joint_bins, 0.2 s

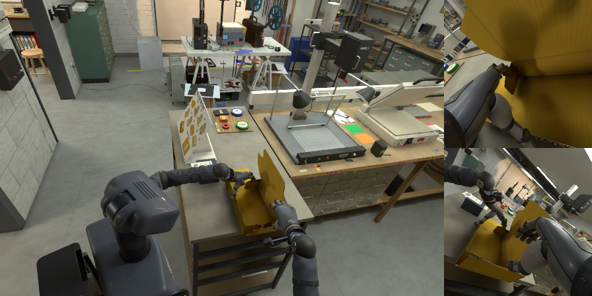R joints 64 44 -47 108 89 -50 -11, 550 -55 1062, 24 46 -85, 39 76 52, 50, tips 15 14 124, 21 79 125, 4 80 125, -12 80 122, -28 82 110. L joints 50 38 -40 106 34 -83 57, 617 195 923, 13 -19 -97, -97 -20 -9, 96, tips 15 37 105, 21 -130 107, 4 -131 108, -12 -131 105, -31 -124 84. Torso joints 630. Base. Camera 12 -384 1860, 47 62 -63, 83 -56 8

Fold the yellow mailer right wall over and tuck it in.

98 141 147 131 160 146 85 137 128 128 128 128 129 128 128 128 128 128 128 128 128 129 128 128 128 128 128 128 128 128 255 128 128 128 128 128 128 128 128 128 128 128 128 128 128 128 128 128 128 128
